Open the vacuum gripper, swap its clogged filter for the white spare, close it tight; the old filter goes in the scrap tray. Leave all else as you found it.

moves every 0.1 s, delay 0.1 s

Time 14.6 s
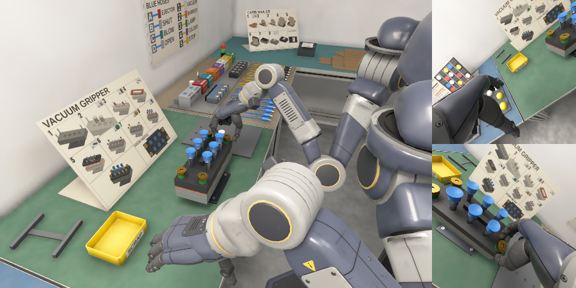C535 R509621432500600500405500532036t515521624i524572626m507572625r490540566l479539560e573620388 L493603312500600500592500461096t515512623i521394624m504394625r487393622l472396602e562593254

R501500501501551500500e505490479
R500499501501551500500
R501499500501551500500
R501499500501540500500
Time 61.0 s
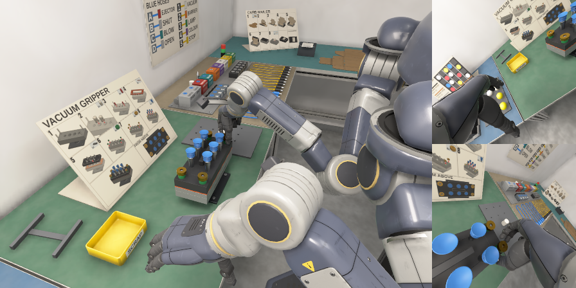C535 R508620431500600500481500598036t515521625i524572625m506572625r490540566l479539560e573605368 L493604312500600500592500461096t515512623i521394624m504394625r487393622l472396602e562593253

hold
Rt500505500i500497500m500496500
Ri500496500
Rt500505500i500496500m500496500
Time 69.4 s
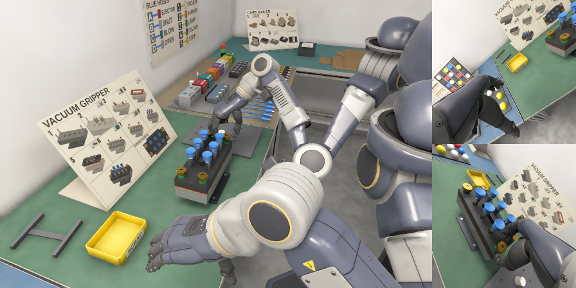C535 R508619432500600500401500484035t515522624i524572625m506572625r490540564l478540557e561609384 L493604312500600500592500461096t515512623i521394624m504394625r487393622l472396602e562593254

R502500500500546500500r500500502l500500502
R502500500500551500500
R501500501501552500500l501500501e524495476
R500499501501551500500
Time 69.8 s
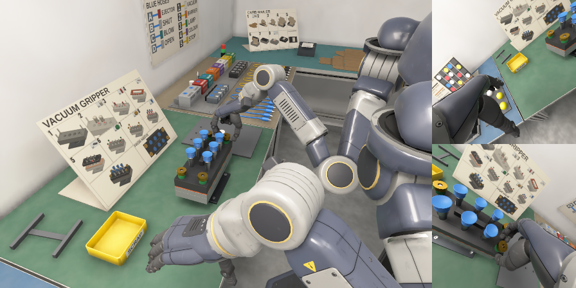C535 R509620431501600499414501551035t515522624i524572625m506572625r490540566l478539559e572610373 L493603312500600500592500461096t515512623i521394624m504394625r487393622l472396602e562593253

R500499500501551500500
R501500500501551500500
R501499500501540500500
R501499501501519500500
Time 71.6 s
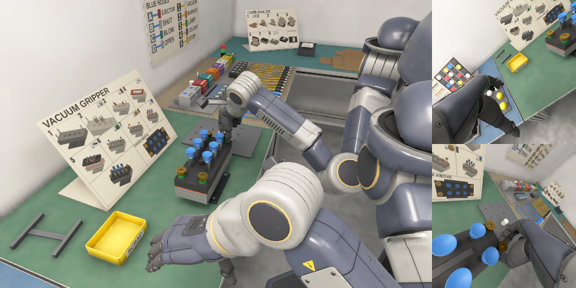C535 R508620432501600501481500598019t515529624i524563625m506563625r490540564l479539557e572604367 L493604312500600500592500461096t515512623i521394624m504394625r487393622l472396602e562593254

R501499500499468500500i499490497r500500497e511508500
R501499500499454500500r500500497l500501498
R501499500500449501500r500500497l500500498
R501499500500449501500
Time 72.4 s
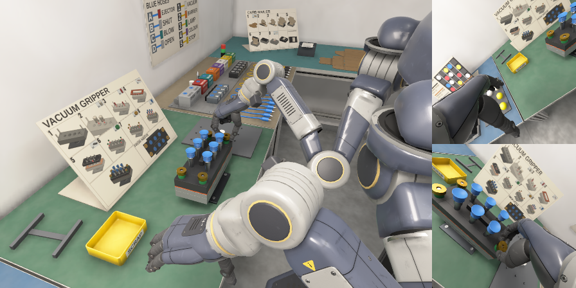C535 R508620431501600500400501507018t516529624i524563625m506562625r490541557l479541552e568609376 L493603312500600500592500461096t515512623i521394624m504394625r487393622l472396602e562593254

R501498500500481501500
hold
Rt500519494r500501499
hold
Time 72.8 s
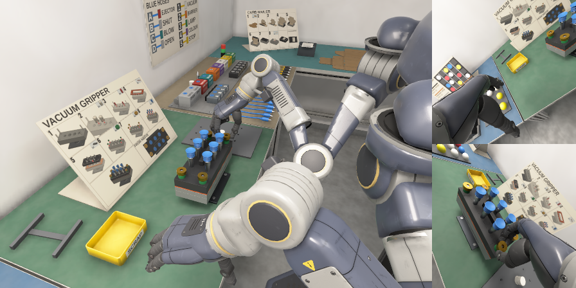C535 R509620432500600501402500481018t516530624i524563625m506562625r490542557l478542551e561608383 L493603312500600500592500461096t515512623i521394624m504394625r487393622l472396602e562593254

hold
Rt500510498i499495499m500496499
Rt501500500i500500501m500499500
Rt500499500i500502500m500501500
Rt500498499i500503499m500503499
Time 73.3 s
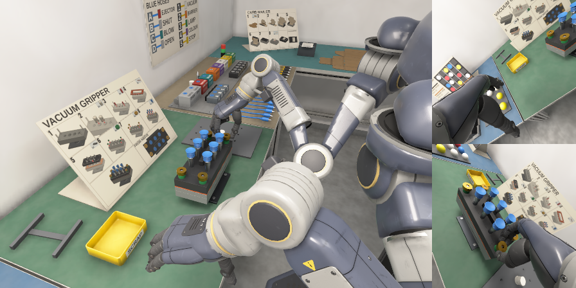C535 R508619432500600501402500481020t516528625i524563626m506563625r490542556l478542551e561608383 L493603312500600500592500461096t515512623i521394624m504394625r487393622l472396602e562593254

Rt500497499i500504499m500504499
Rt500494500i500507500m500508500r500499502l500499501
Rt499495500r500497503l501497503
Rt499497500r500498506l500498505
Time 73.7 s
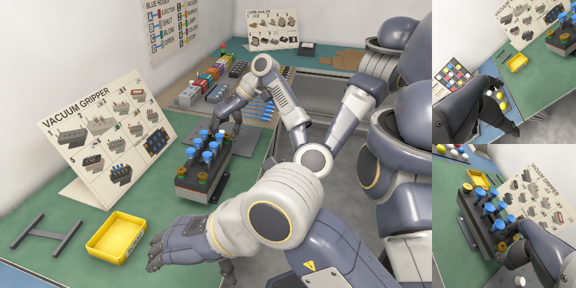C535 R508619431500600501402500481029t516524624i524568625m506568625r490542557l478541551e561608383 L493603312500600500592500461096t515512623i521394624m504394625r487393622l472396602e562593254

Rl500499504
Rr500500503
R501500501499512500500i499500500r500500502l501500502
R501500500499533500500r500500502e521501477
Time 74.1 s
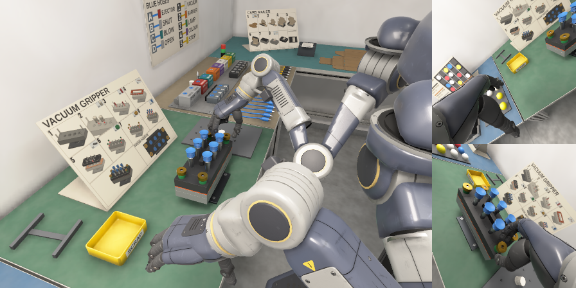C535 R508619431500600501402500481036t515521624i524572625m506572625r490540562l478539556e561608383 L493604312500600500592500461096t515512623i521394624m504394625r487393622l472396602e562593254

R502500500500546500500r500500502l500500502
R502500500501550500500r500500502l500500502
R502500501501551500500e524495476
R501500501501552500500
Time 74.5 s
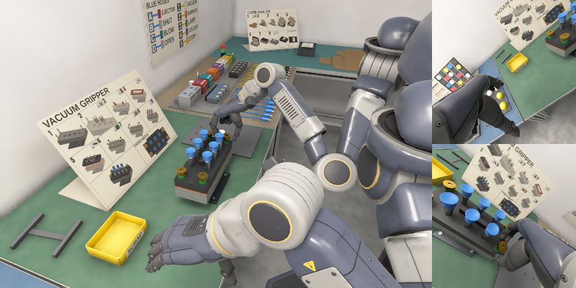C535 R508620431500600500409501541036t515521624i523572625m506572625r490540565l479539559e572609372 L493603312500600500592500461096t515512623i521394624m504394625r487393622l472396602e562593254

R500500501501552500500
R500500501501551500500
R501499501501539500500
R501498501501519500500
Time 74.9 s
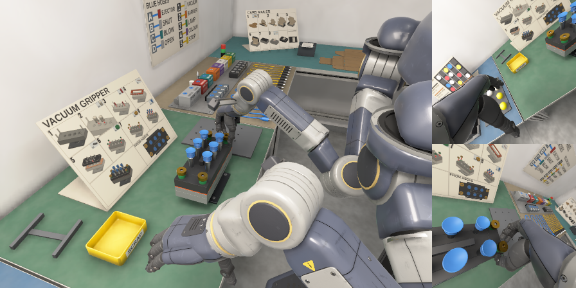C535 R508620431500600500465500594036t515521624i523572625m506572625r490540566l479539559e574604366 L493603312500600500592500461096t515512623i521394624m504394625r487393622l472396602e562593253

hold
hold
hold
Rt500504500i500496500m500496500
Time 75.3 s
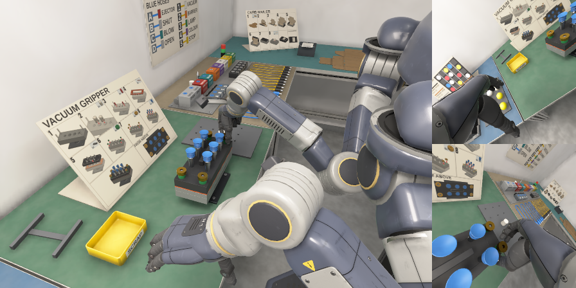C535 R508620432500600501481499598036t515521624i523572625m506572625r490540566l479539559e572602366 L493603312500600500592500461096t515512623i521394624m504394625r487393622l472396602e562593254

hold
Rt500504500i500496500m500496500
Rt499503500i500496500m500496500
Rt499503500i500496500m500496500
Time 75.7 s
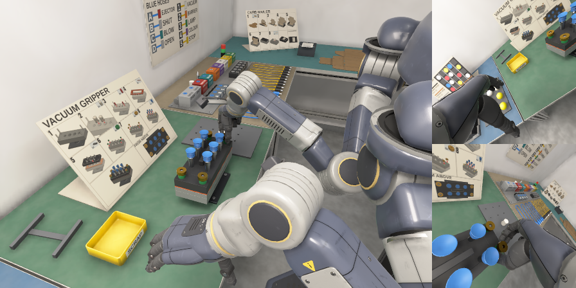C535 R508620432500600501481500598027t516525624i523567625m506567625r490540566l479539559e572602366 L493604312500600500592500461096t515512623i521394624m504394625r487393622l472396602e562593254

Rt500503500i500496500m500496500
Rt500503500i500495500m500495500
Rt500499500i501500500m500499500
R502500500t501506499i500497499m500497499r500500499l500500499
Rt501514496i499494498m500494497r500500497l500500497
Rt502519494i498491497m499491496l501500497
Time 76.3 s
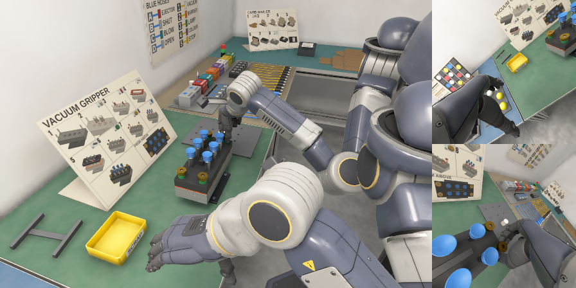C535 R508620432500600501481500598021t515528624i524563625m506564625r490540565l479539559e572602366 L493603312500600500592500461096t515512623i521394624m504394625r487393622l472396602e562593254

Ri498491497r500500497
R501500501500489500500t502518495i498490497m500490496r500500497l501501498
R501500501499468500500t501514496i499491497m500492497l500500498
R501499500499453500500t500512497i499493498m500494498r500500497l500500498e510509502
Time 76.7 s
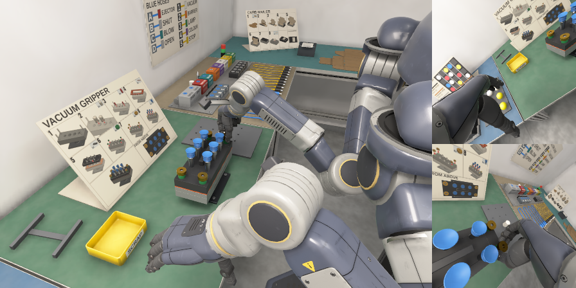C535 R508620432501600500467500595018t516530624i524563625m506563625r490540561l479540555e573603366 L493604312500600500592500461096t515512623i521394624m504394625r487393622l472396602e562593253

R501499500500449500500t500513497l500500498
R501499501500449500500t501515496i498492498m500492497r500501497l500501498
R501499501500449501500t501517495i498491498m500491497l500501498
R501499501500449501500t501518494i498490497
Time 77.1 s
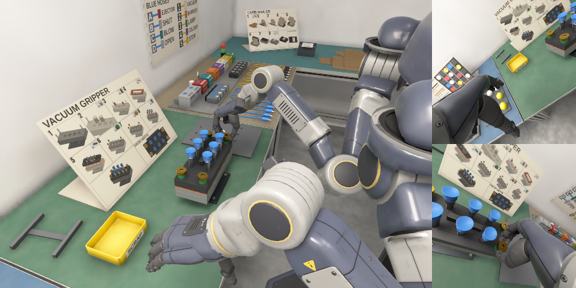C535 R508620431501600500411501545018t516529624i524563625m506563625r490540558l479540553e574607369 L493603312500600500592500461096t515512623i521394624m504394625r487393622l472396602e562593254

R501499501500449500500r500501499l500501499e465497529
R501498501500460501500t500518494
R501498501499480501500
Rt499519494i499491497r499501499l500501499
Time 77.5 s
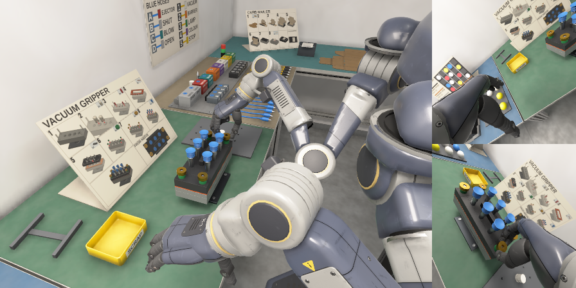C535 R508619432500600501402500482018t517529624i523562625m505562625r490541557l478541551e561607381 L493604312500600500592500461096t515512623i521394624m504394625r487393622l472396602e562593253

hold
hold
hold
Rt498514496i499493498m500494498r500501500
Rt499505499i500498499m500498499
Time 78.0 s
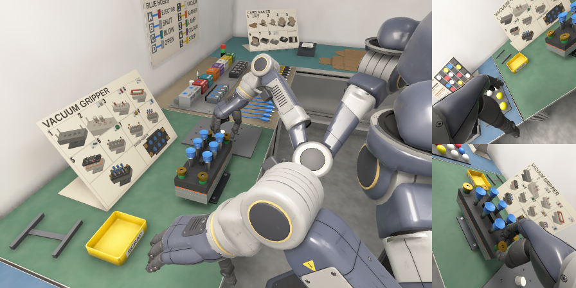C535 R509619432500600500402500481018t516529624i524562625m505562625r490542556l478542551e560607382 L493603312500600500592500461096t515512623i521394624m504394625r487393622l472396602e562593253

Rt500499500i500501500m500501500r500499500
Rt500498500i500502500m500502500r500499500
Rt500497500i499503500m500503500
Rt500497500i500504500m500504500
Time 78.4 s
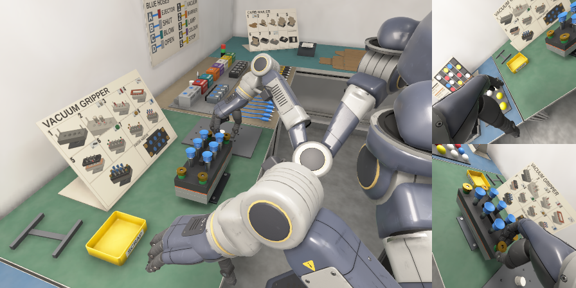C535 R508619432500600500402500481023t516527624i524564625m505564625r490542556l478542551e560607382 L493603312500600500592500461096t515512623i521394624m504394625r487393622l472396602e562593254

Rt499494500i500507500m500507500r500499502l500498504
Rt499496500i500506500r500499506l500499503
Rm501504500r500499505l501498505
Rl500500503
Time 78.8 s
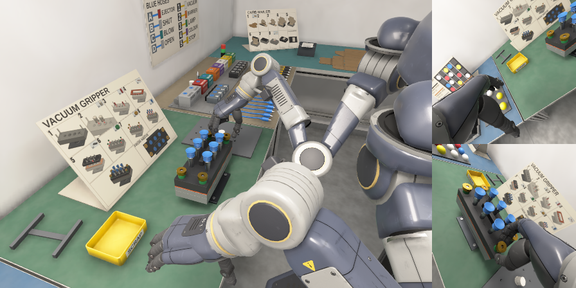C535 R508619432500600500402500481035t516522624i524571625m506571625r490540560l478541554e560606382 L493604312500600500592500461096t515512623i521394624m504394625r487393622l472396602e562593254

R502500500500504500500r500500502l500500503
R501500500500522500500r500500502l500500502
R501501500500541500500r500500502e529502472
R502500500500550500500r500500502l500500501
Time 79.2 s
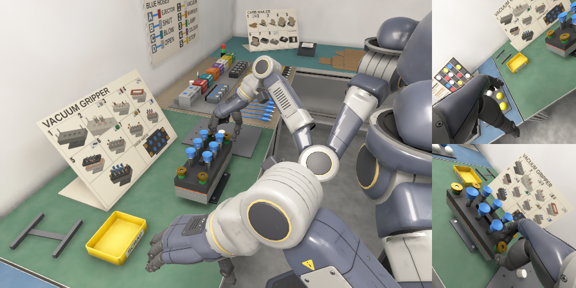C535 R508619432500600500400500504036t516521624i524572625m506572625r490540563l478540557e563607379 L493604312500600500592500461096t515512623i521394624m504394625r487393622l472396602e562593254

R502499500501551500500r500500502l500500501
R501500501501551500500r500500502
R500500501501551500500l501499501
R500500501501552500500l501499501
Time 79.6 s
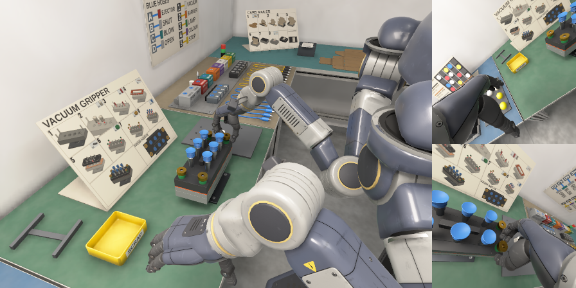C535 R508620431500600499432501573036t516521624i524572625m506572625r490540566l478540559e575606368 L493603312500600500592500461096t515512623i521394624m504394625r487393622l472396602e562593254

R501500501501548500500
R501499501501530500500
Re495493498
hold
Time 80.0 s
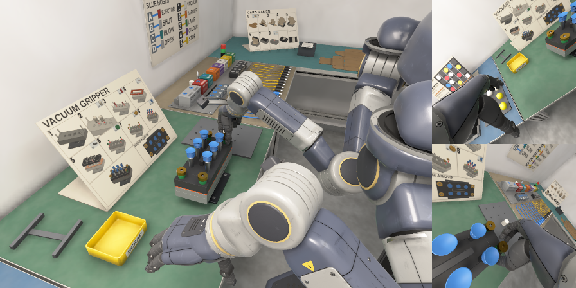C535 R508620432500600500481500598036t516521624i524572625m506572625r490540566l479539559e573602365 L493604312500600500592500461096t515512623i521394624m504394625r487393622l472396602e562593254

hold
R501499500t499504500i500496500m500495500
Rt499505500i500495500
Rt500505500i500495500m500494500
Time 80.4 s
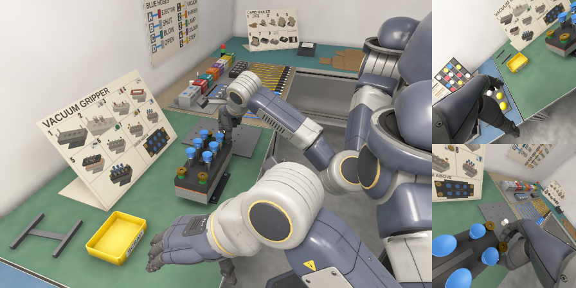C535 R508620432500600500481500598031t515523624i524570625m506569626r490540566l479539559e572601365 L493603312500600500592500461096t515512623i521394624m504394625r487393622l472396602e562593254

Rt500505500i500495500m500494500
Rt500504500i500495500m500494500
Rt500504500i500495500m500499500
R501500500500497500500t500499500i500494500m500500499
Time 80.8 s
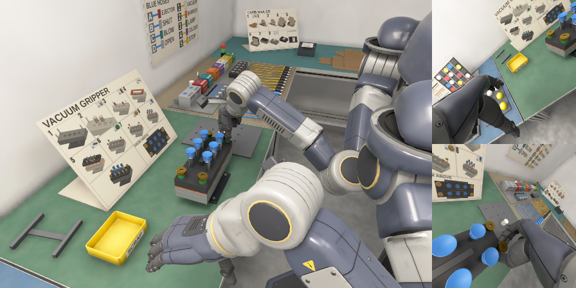C535 R508620432500600500481500598022t515528625i524564626m507564626r490540566l479539559e572601365 L493603312500600500592500461096t515512623i521394624m504394625r487393622l472396602e562593254

R501500500500478500500t500502500i500499500m500497499
R502500500499459500500t501510498i499497499m500493498r500500499l500500499
R503499501499451500500t501516495i498494497m499490497r500500497l500500497
R502499501500449501500t501521493i498490496m499489496l501500497
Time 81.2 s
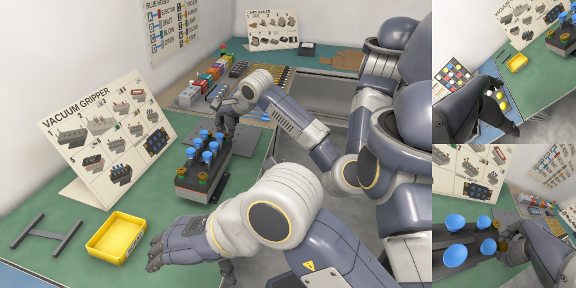C535 R508620431501600500442501582019t516529625i524562626m507564626r490540565l479539559e575603365 L493604312500600500592500461096t515512623i521394624m504394625r487393622l472396602e562593254

R501498501500449501500t499519493i498489496r500500497
R502498501500449501500i499490497r500500497l501501498
R501498501500448501500l500500498e466498527
R501497502500452501500t499519494i499491497r500500497l500500498
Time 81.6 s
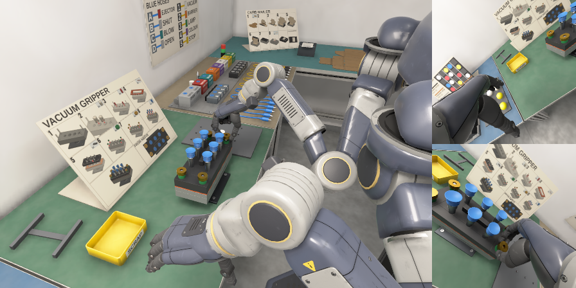C535 R508620431501600500402500517017t516530624i524561625m506563626r490540561l479540555e569607372 L493603312500600500592500461096t515512623i521394624m504394625r487393622l472396602e562593254

R501498502499471501500l500500498
R501499502499490500500r500501497l500501498
hold
R501499502500500500500
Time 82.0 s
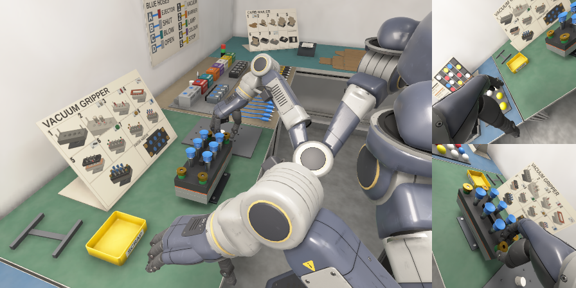C535 R508619431500600500402500481017t516529624i524560625m506563626r490540558l479540553e560606381 L493603312500600500592500461096t515512623i521394624m504394625r487393622l472396602e562593253

Rr500501498l500501499
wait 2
R501497501i498493497m500490495r500502499l500501499
R501494501
R501492502
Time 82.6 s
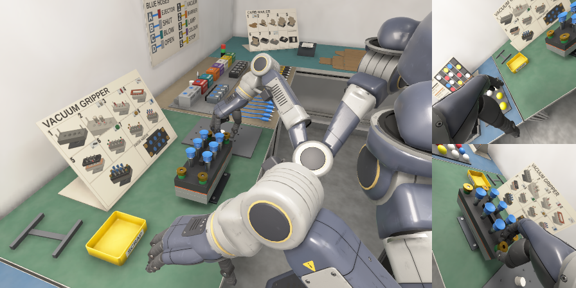C535 R508619431500600501402500480017t516529624i524560625m506563626r490542556l478542551e560605381 L493603312500600500592500461096t515512623i521394624m504394625r487393622l472396602e562593253

R502493502
R504493503500502500500t499513496i499496499m500492497
R507492507500504500500
R508492509500505500500
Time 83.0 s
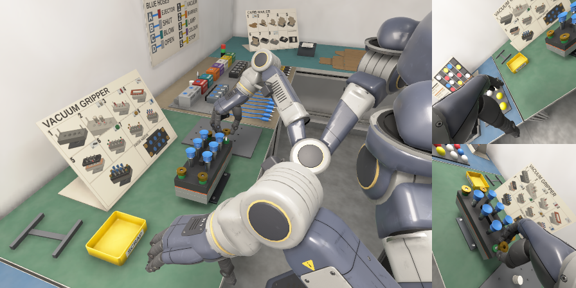C535 R509616432500600501402500482018t514529624i523561625m507563625r490543556l478542551e558604381 L493604312500600500592500461096t515512623i521394624m504394625r487393622l472396602e562593254

R509493511499505500500e494494502
R512499515499507500500
R514505519500509500500
R516508522501510500500
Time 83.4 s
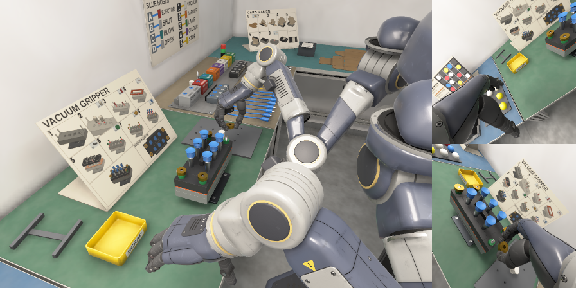C535 R513614437500600500400500491018t514529624i523561625m507564626r490543556l478542551e556603383 L493603312500600500592500461096t515512623i521394624m504394625r487393622l472396602e562593254

R517509522500510500500
R516508521500510500500e499503505
R515508521500510500500
R515508521500510500500t501514496i500496499m499491496
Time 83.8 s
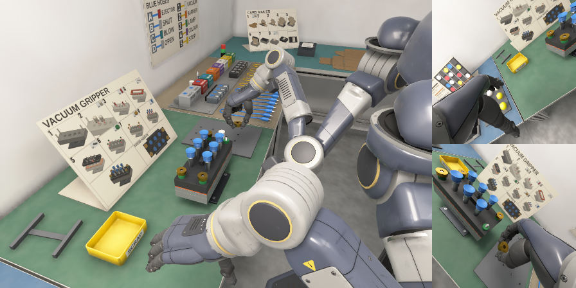C535 R519617447500600500400500506018t514529624i523561625m507564626r490543556l478542551e556605386 L493603312500600500592500461096t515512623i521394624m504394625r487393622l472396602e562593254

R514509520500510500500
R510514515500507500500
R506519509501503500500
R504521505501502500500e511508495
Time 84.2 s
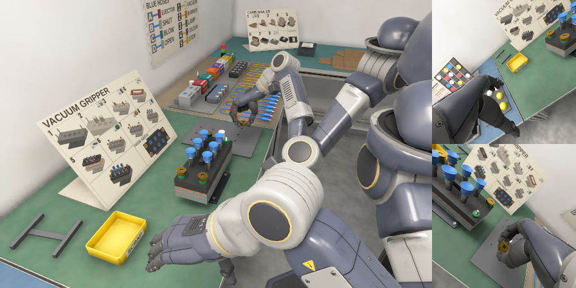C535 R524622455500600500402500520018t514529624i524561625m506564625r490543556l478542551e557608388 L493603312500600500592500461096t515512623i521394624m504394625r487393622l472396602e562593254

R504522505500502500500
R504522504500502500500
R504522505500502500500t502513496
R504522505500502500500
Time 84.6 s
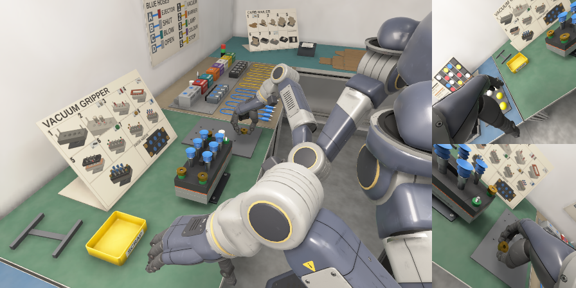C535 R526632457500600500403500523018t514529624i524561625m506564625r490543556l478542551e562612386 L493604312500600500592500461096t515512623i521394624m504394625r487393622l472396602e562593253

R503520505500503500500
R502512503
R502503501
hold
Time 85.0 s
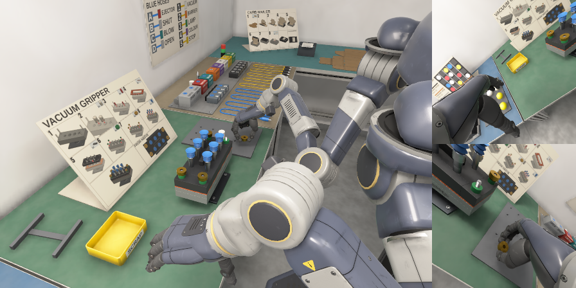C535 R526640459500600500404500526018t515529624i524561625m506563625r490543556l478542551e566615386 L493603312500600500592500461096t515512623i521394624m504394625r487393622l472396602e562593253

hold
R501505500e501498498
R501510501m499491496
R501512501
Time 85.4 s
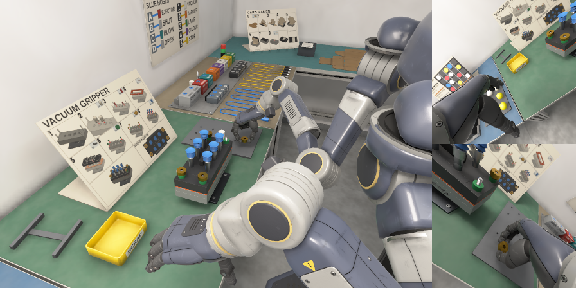C535 R526642459500600500404500526018t515529624i524561625m506563625r490543556l478542551e567614385 L493603312500600500592500461096t515512623i521394624m504394625r487393622l472396602e562593254

R501512500
R501508500
R501505500
R501504500
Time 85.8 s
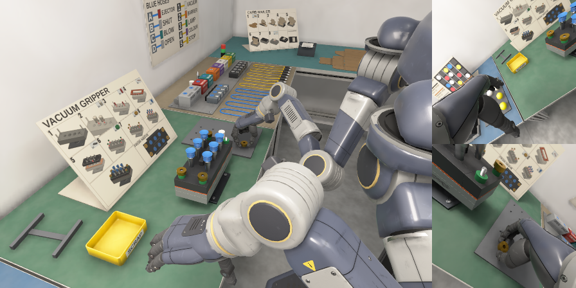C535 R527647459500600500404500526018t515529624i524561625m505563625r490543556l478542551e569615384 L493603312500600500592500461096t515512623i521394624m504394625r487393622l472396602e562593254

R502504501
R502502501
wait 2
Rt500507498i499498499m500495498
Rt500501500i500500501m500499500
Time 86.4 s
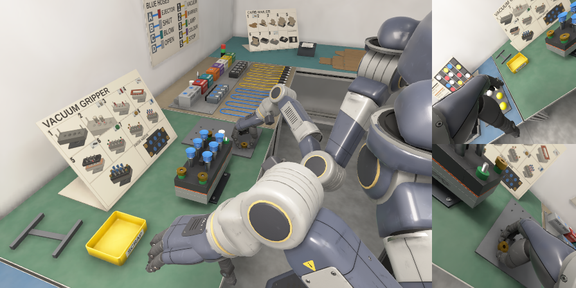C535 R527648459500600500404500526018t515529624i524561625m505563625r490543556l478542551e570616384 L493603312500600500592500461096t515512623i521394624m504394625r487393622l472396602e562593254

R501500500t500499500i500502500m500502500
Rt500498500i500503500m500503500
Rt500497500i500504500m500504500
Rt500493500i500509500m500507500r500499502l500499501
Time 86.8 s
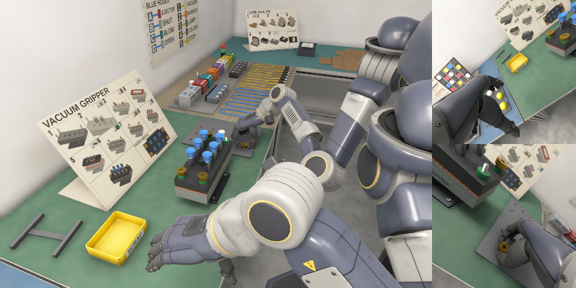C535 R527648459500600500404500526022t515527624i524563625m505565625r490543556l478542551e570616384 L493603312500600500592500461096t515512623i521394624m504394625r487393622l472396602e562593254

Rt500492500i500509500r500497503l501497503
Rt500493500i500508500m501505500r500499505l500499503
Rt500499500i500505500m501503500r500499504l501498504
Ri500504500m501503500l501499505
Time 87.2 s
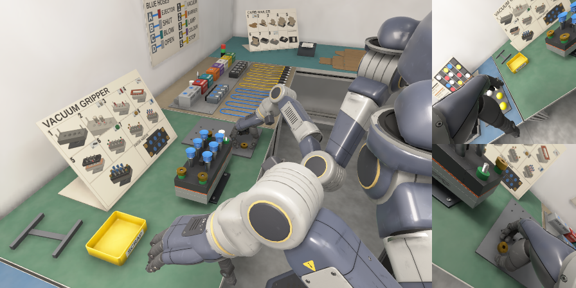C535 R527648458500600500404500526037t515520624i524572625m506572625r490541559l478540553e570616384 L493603312500600500592500461096t515512623i521394624m504394625r487393622l472396602e562593254

Rr500500502
Rt500502500m500501500r500499505l500500503
Rt501508499i500496500m500496499r500500503l500500501
Rt501515497i499492499m500492498r499500499l500501498
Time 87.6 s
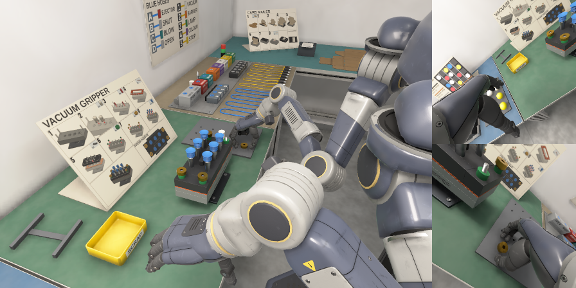C535 R527648458500600500404500526039t515521624i524575625m507574625r490540563l479539558e570616384 L493603312500600500592500461096t515512623i521394624m504394625r487393622l472396602e562593254

Rt501518496i499490499m499490498
R501497501t499493501i500501500m500503501r500500502l500500502
R501491501t499487503m500505502r500500502l500500502
R501486500t499486502i501505501m500505501r500500502
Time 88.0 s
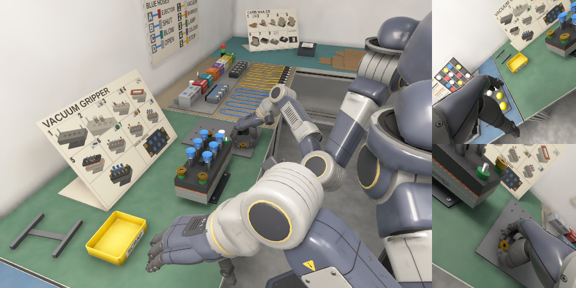C535 R527648459500600500404500526022t516532622i523568624m506569624r490540564l479539557e570616384 L493603312500600500592500461096t515512623i521394624m504394625r487393622l472396602e562593254

R501486500t500495501m500501501r500500501l500500501
R499482500500503501500t500500499
R496474498500508501500t500502500m500499500e488486493
R494469496500512500500
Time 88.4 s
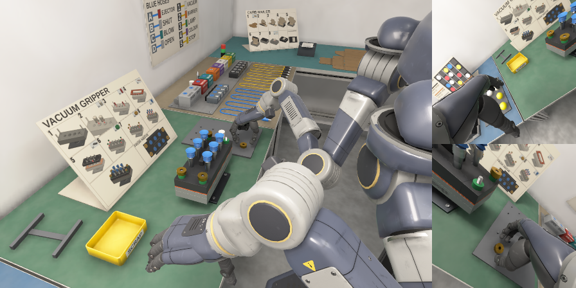C535 R526641459500600501404500528038t515520624i524573625m506573626r490540566l478539560e567614385 L493603312500600500592500461096t515512623i521394624m504394625r487393622l472396602e562593254

R493467496500514500500
R493468496500514500500
R494468496500513500500
R490472493500513500500
